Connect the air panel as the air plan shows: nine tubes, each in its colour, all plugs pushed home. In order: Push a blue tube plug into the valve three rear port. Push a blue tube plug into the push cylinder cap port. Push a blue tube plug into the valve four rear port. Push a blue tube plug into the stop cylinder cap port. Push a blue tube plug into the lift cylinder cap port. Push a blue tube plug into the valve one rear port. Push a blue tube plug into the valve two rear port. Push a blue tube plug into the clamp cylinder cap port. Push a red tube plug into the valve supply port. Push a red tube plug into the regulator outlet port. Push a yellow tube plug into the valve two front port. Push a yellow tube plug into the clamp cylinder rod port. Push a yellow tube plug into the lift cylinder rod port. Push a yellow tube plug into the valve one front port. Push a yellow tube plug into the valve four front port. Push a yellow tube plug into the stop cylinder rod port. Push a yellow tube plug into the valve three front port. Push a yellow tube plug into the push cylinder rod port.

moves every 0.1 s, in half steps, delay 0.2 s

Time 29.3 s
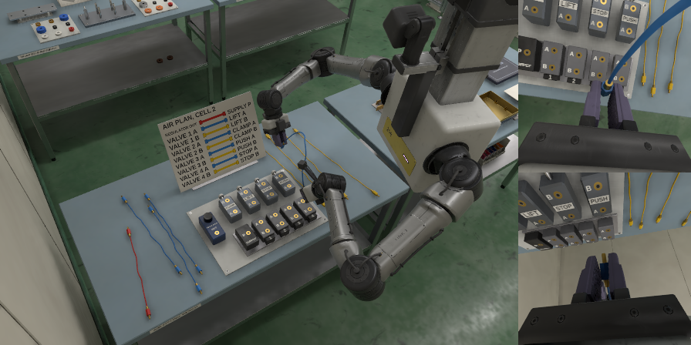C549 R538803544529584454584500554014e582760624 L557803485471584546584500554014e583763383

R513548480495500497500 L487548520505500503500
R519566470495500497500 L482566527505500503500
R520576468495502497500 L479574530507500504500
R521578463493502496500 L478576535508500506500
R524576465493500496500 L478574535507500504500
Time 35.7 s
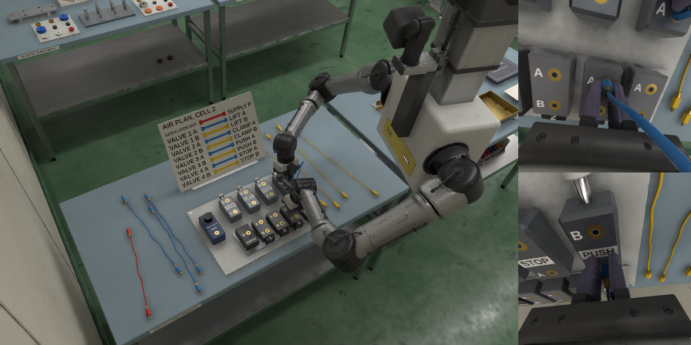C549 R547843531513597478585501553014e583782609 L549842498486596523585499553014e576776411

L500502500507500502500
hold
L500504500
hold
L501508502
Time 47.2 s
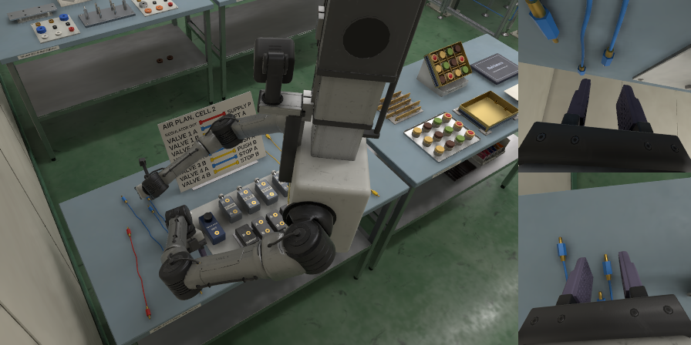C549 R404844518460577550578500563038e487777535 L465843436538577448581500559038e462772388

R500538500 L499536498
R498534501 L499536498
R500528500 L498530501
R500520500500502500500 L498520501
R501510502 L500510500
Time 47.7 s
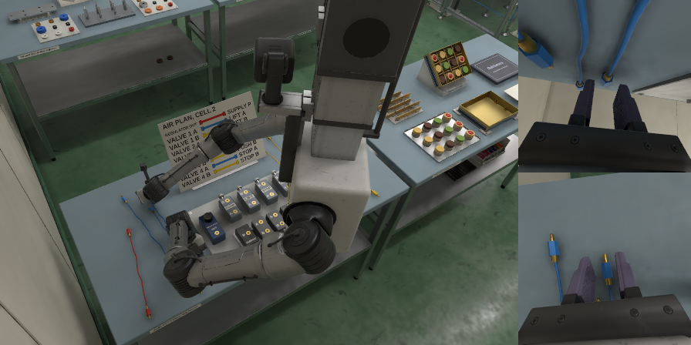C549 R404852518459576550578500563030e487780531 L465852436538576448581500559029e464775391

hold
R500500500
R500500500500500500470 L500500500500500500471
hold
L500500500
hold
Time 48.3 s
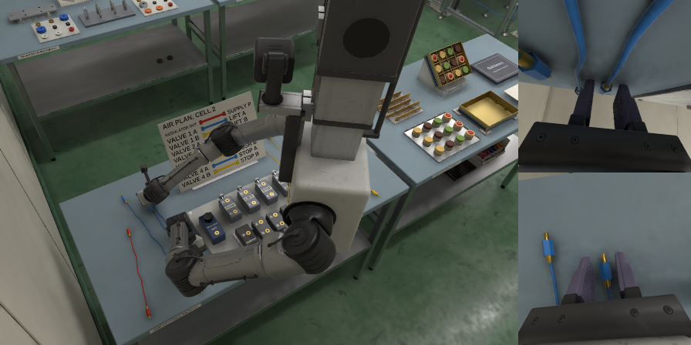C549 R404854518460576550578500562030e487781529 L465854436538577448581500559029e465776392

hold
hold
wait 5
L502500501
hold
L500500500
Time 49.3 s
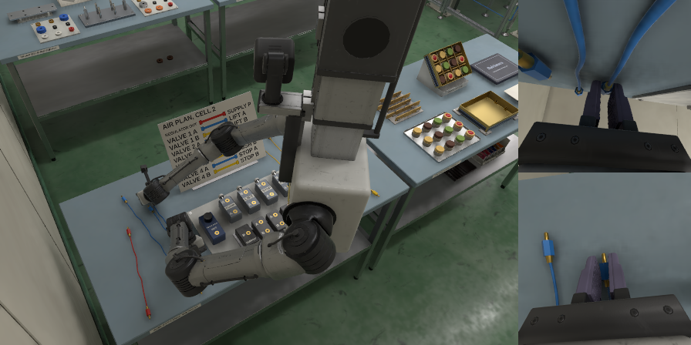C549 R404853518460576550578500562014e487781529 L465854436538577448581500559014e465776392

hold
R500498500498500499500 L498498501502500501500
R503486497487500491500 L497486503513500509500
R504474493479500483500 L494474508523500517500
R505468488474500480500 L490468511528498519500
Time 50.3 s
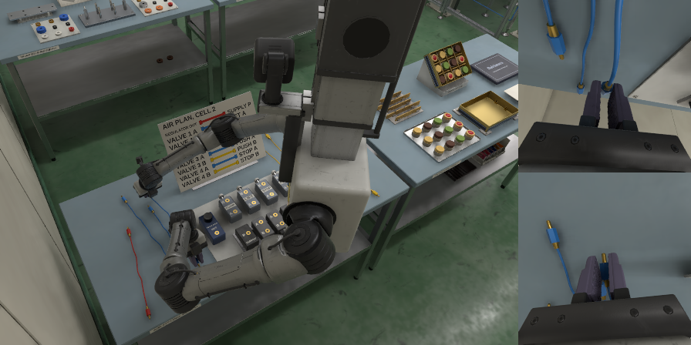C549 R406845515478594527579501561014e486776536 L463845439520594472581500559014e461771378

R510470485472500479500 L490470515528500519500
R512468482472500479500 L490468515528500521500
R512464484472500479500 L488464516528500521500
R512458484472500479500 L488460518528500519500
R512452484473502478500 L488454518528500519500
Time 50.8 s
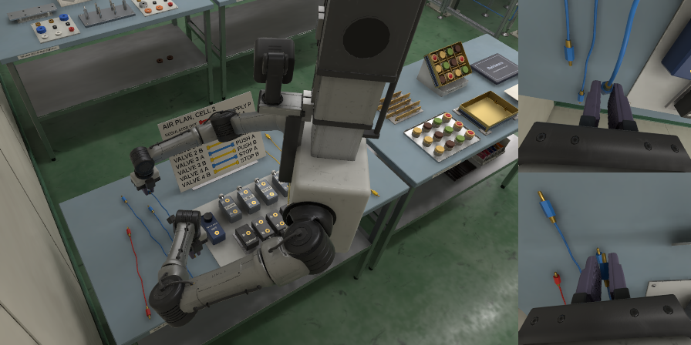C549 R410836511498600501579501561014e485773538 L459836443501600498581500559014e459767367

R512448482473502478500 L488446516528500519500
R512440482472500479500 L488438516528500519500
R512432482472500479500 L486434518528500521500
R512426484474502480500 L486428518528500521500e501480471
R512424484474500480500 L488424518526500518500
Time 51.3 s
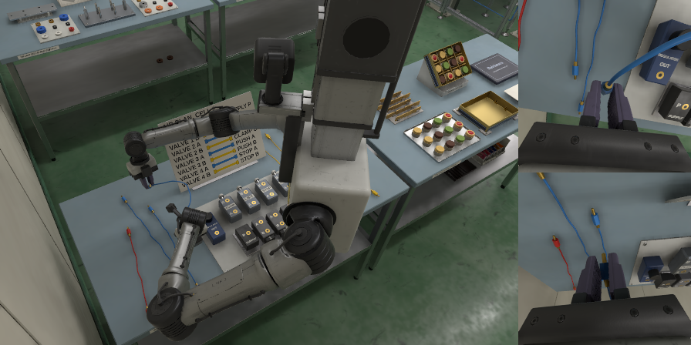C549 R413821506518595475580501560014e483769539 L456821448482595525581500559014e460764357

R509430485478500481500 L489430513523500515500
R508442490484500486500 L492442510518500514500
R506466492490500492500 L495466505
L499490502502500501500
hold
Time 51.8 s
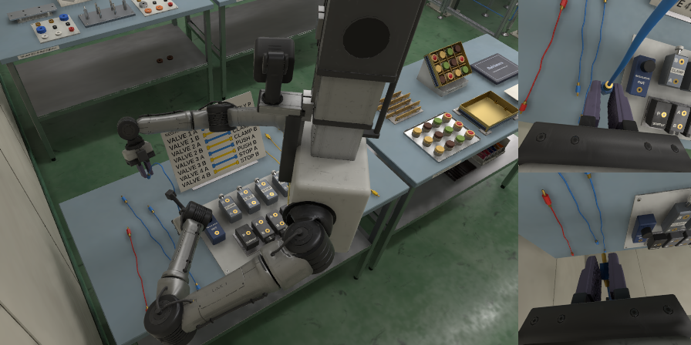C549 R416803502532585457580500560014e481765540 L453803452468584543581500559014e461759350

L500502500
hold
hold
B498499501
B494495503
B487490507
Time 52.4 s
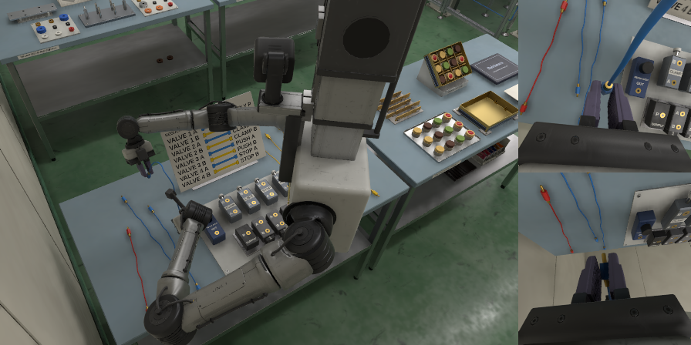C549 R416803502532584456580500560014e481765540 L453803452468584544581500559014e460759350

B480485511
R504502501 B474479514
B467475517
B461473520
B456470522
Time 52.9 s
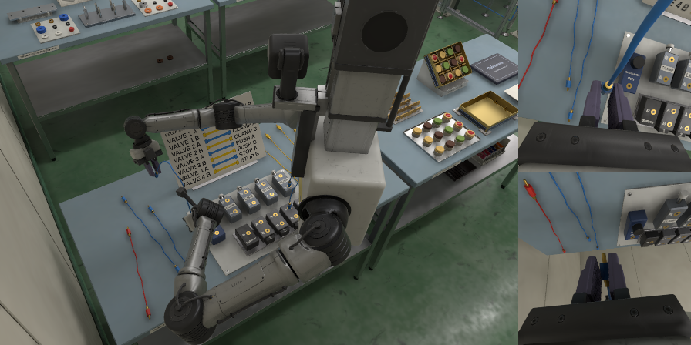C549 R424803504534584458578500563014e486765543 L463803455466584542578500562014e472759353

B452466524
B448465526
B444466527
B442465528
B440465529
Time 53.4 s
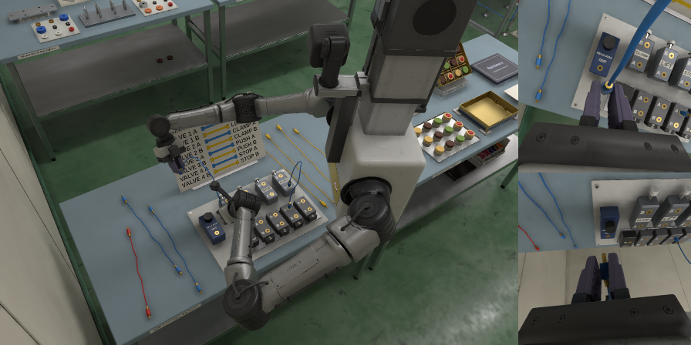C549 R446802508538584461572500569014e504765552 L490803462463584539572500569014e506759361

B440468529
B441470528
B442471527
B444474526
B448478524
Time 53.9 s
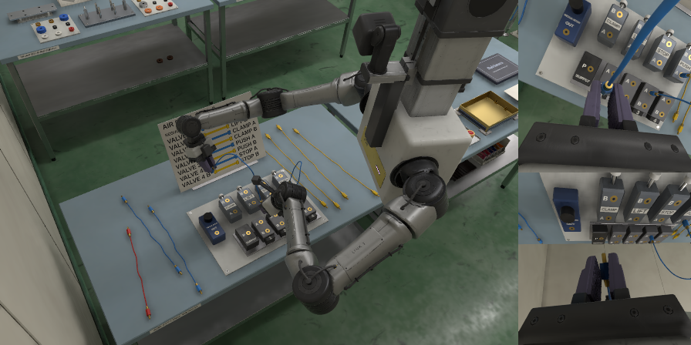C549 R474803510542584465564500577014e526765561 L523803470459584535564500577014e550759372

B453481521
B458484519
B465487516
B472489513
B479493509
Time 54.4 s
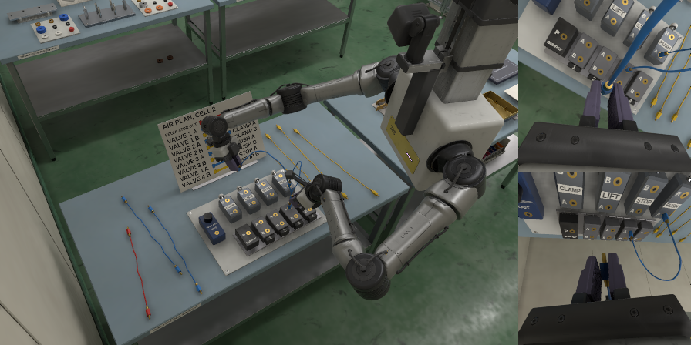C549 R497803513544584469557500582014e545765569 L549803477456584531558500582014e585759382

B487496506
B495498502
hold
hold
hold
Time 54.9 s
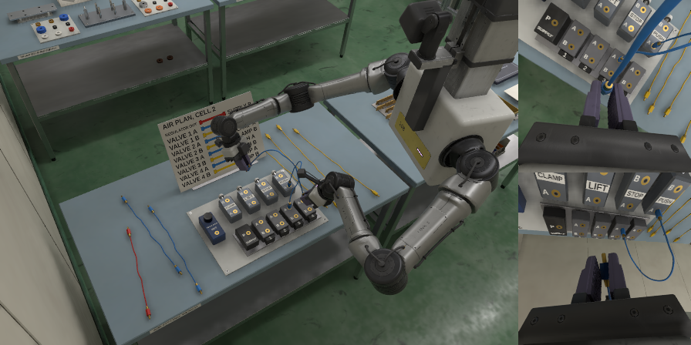C549 R504803514545584470555500583014e552765571 L556803479455584530556500583014e598759386

hold
hold
hold
hold
R520500520500512500508 L515500517500512500508
R539502537500526500500 L532502533500526500500
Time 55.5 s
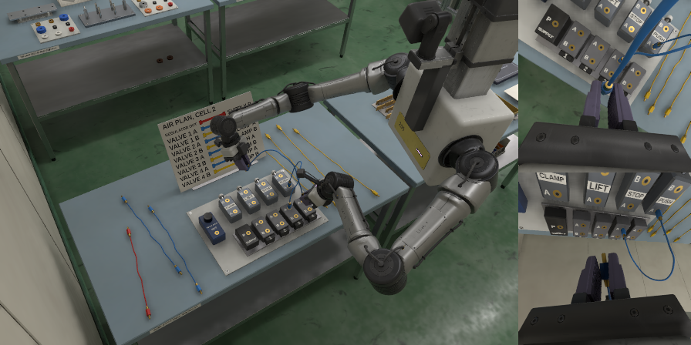C549 R504803514545584470555500583014e552765571 L556803479455584530556500583014e597759386

R549508551499532498500 L541506545500532500500
R550510547497534497500 L541510545502532499500
R551516542497534497500 L537516546502534501500
R553528538497532497500 L534528549503532503500
R548552518495524497500 L517550549505524503500
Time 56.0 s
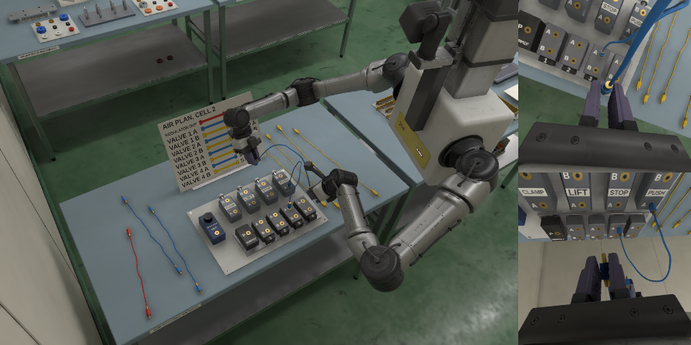C549 R513804523537584460573500569014e562772589 L564804487463584540572500569014e596760389

R540572496493516496500 L502572547507516502500e499540535
R531582475492508494500 L488580540507508504500e506546538
R524580467493502496500 L481580536508502506500e510550539
R520572466495500497500 L480572532507498504500e512546536
R519562470495500497500 L481562528505498505500e509538535
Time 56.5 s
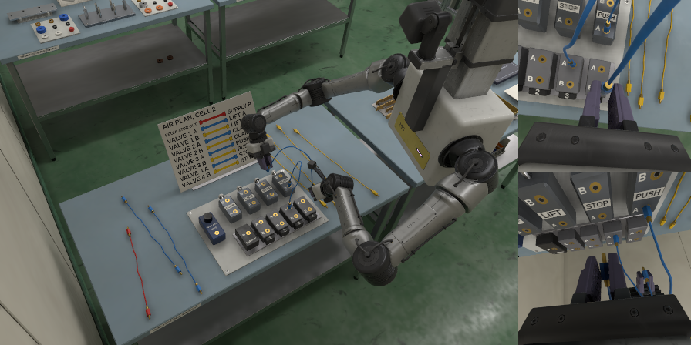C549 R525819525532580449585500553014e575781599 L567819501469581551585499553014e595769398

R516548475495500497500 L483548523e508528529
R511536480 L486534518503500503500e506522523
R506518490 L492518510
L497506503502500499500
hold
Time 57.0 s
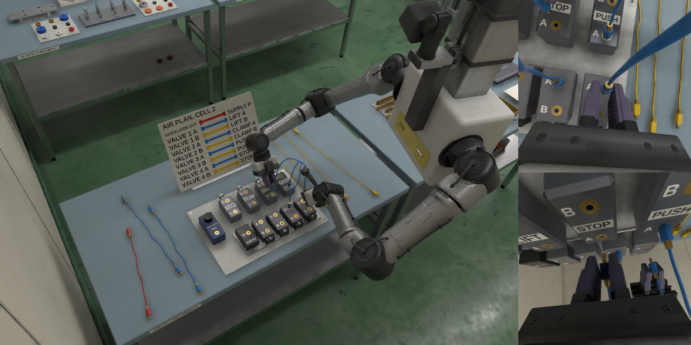C549 R530835518534577446585500553014e578788592 L562835508466577554585500553014e597778406

hold
hold
R500500500
hold
R500506500 L500504500
R500516500498498499500 L499514498
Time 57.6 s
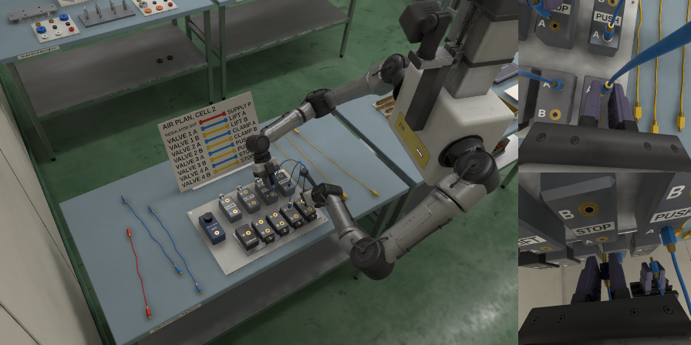C549 R530835517534577446585500553014e578788592 L562836508466577555585500553014e597778407

R500522500 L499518498
R500518500500500500500 L499516498
R499514502 L500514500498498501500
R499512502 L500512500
R501510502 L502510499
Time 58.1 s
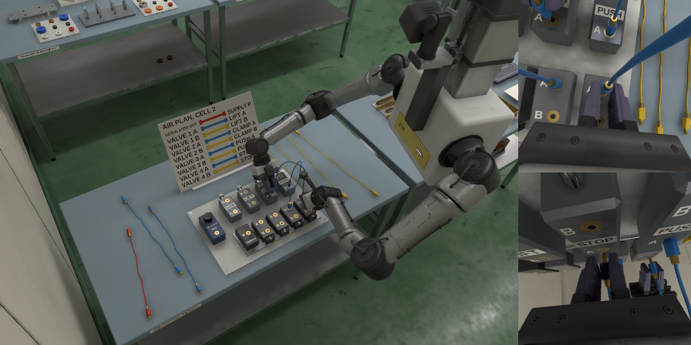C549 R530839517535576445584500554014e579789590 L562839508466577554585500553014e598780407

R499506502502500501500 L503506495498500499500
R497502503508500506500 L503502495493500496500
R495500505515500510500 L504502493485500490500
R496500507522500513500 L504500493478500487500
R496498507525500516500 L503498495475500484500
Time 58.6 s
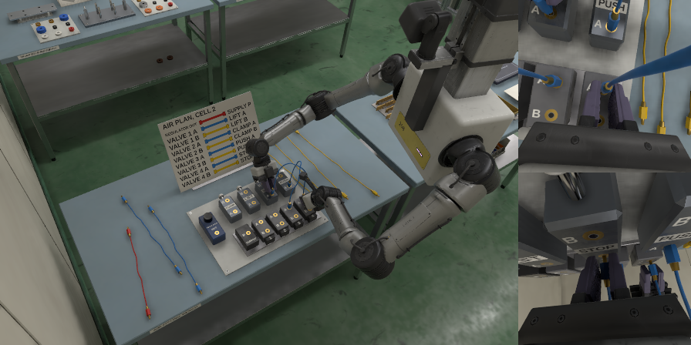C549 R530841518533579448584500554015e579789590 L562841508467580551584500554015e598780408

R497498505525500516500 L503498495475500484500e460466529
R499498502525500516500 L503498495475500484500
R499498502525500516500 L501498496473500484500
R499498502525500516500 L501498498473500484500
R499498502520502511500 L501498498480500487500
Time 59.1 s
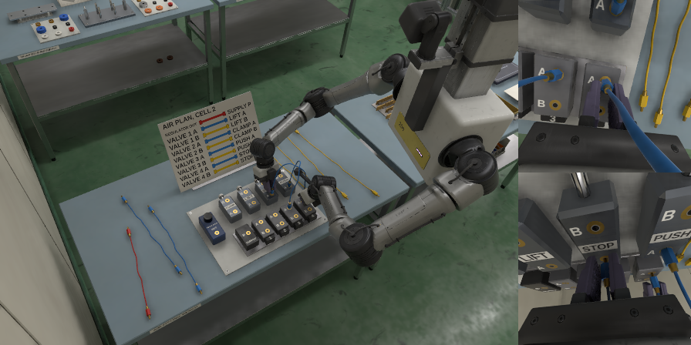C549 R529840519520593469584500554014e577787592 L563840506480593531584500554015e589772415

L502498499
R499500498502500501500 L502500499498500499500
hold
L500500500
R500500500499500502490 L500500500499500498490
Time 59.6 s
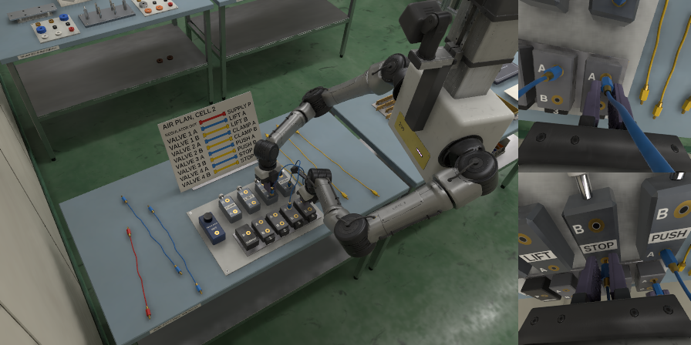C549 R529840520513597480585500553014e575786591 L563840506487597520584500554014e585769421

R500502500499500504500 L500500500497500497500
R500502500501500504500
L500502500498500499500
R500504500 L500504500
R500506500 L500506500
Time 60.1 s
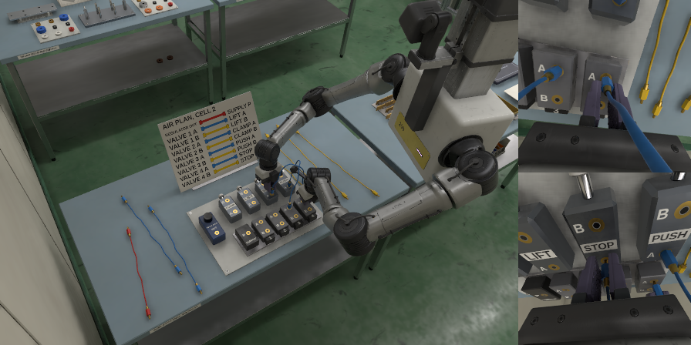C549 R529840520511597480584501554014e575786591 L563840506488598518584500554014e584769422

R499508498503500503500 L500508500498500499500
R501510498507500504500 L500510500493500496500
R499512498502500501500 L500510500498500499500
R500514500491500496500 L501512498510500506500
R500516500 L501514498
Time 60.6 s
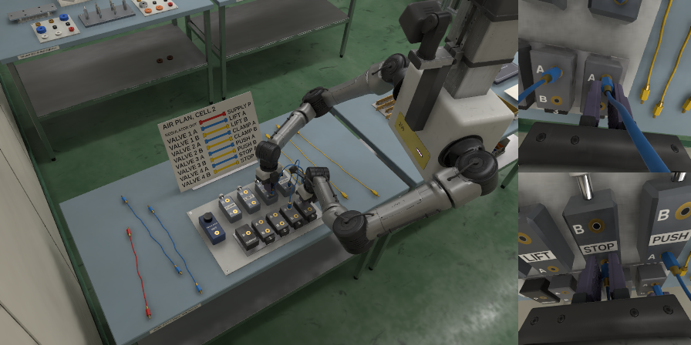C549 R529841520510598482584501554013e575786591 L563841506490598516584500554014e584769423

R501516498505502505500 L502516499493500496500
R501516498 L500516500
R500516500498500501500 L501518498502500501500
R500514500493500498500 L503518497507500504500
R500512500500502500500 L501516498500500500500
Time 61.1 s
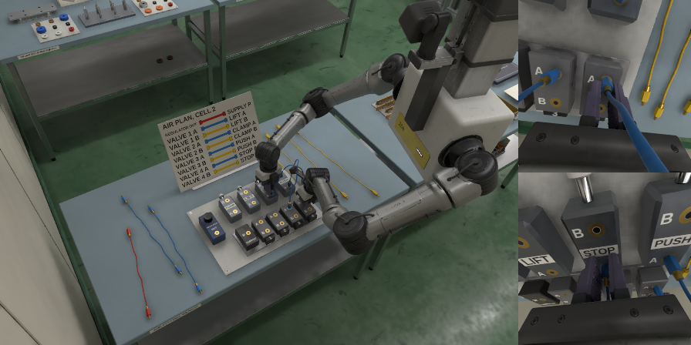C549 R529842520511597480584501554014e576786591 L563842506489598518585500553014e584770423

R500512500505502503500 L501510498495500495500
hold
hold
R500504500 L501502498
R500498500 L501496498
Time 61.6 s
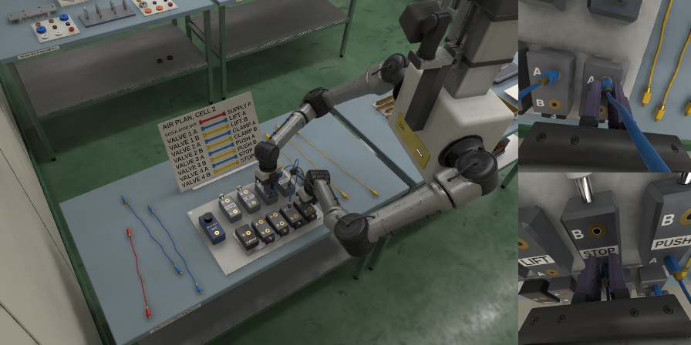C549 R529843520512597479584501554014e576786591 L563842506488597519585500553014e585770422

hold
R500496500 L500496500498500501500
hold
hold
R500502500 L500500500
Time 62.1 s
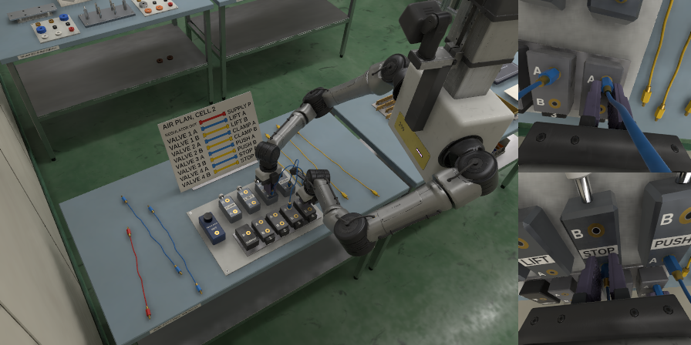C549 R529842520511597480585502553014e576787591 L563842506488598518585500553014e585770422

R500506500 L500506500
R500508500 Le498498501
hold
R500504500 L500502500
R500502500501500502510 L500500500500500500510
hold
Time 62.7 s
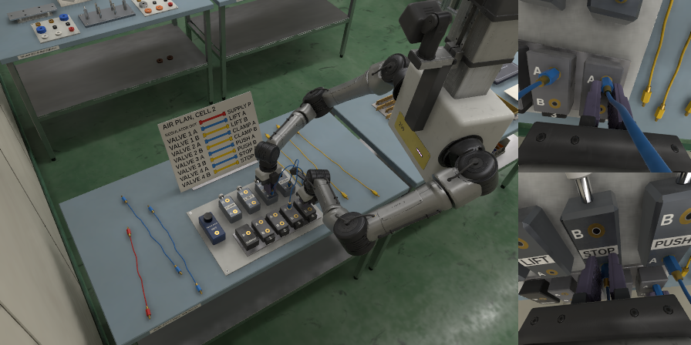C549 R529843520511597479584501554014e576786591 L563842506488598518585500553014e584770422

hold
hold
hold
hold
R501496502 L501496498
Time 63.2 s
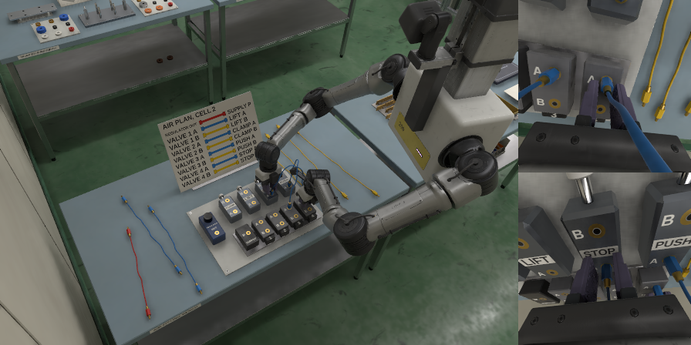C549 R529843520511597480584502554024e576787591 L563842506488598518585500553024e584770422

R493474512502500499500 L507474488
R484448525 L515450477
R476428533502500501500 L517430471498500499500
R475418538505500503514 L518418468495500495514e486450464
R475412540507500504500 L519410470493500496500e483442467
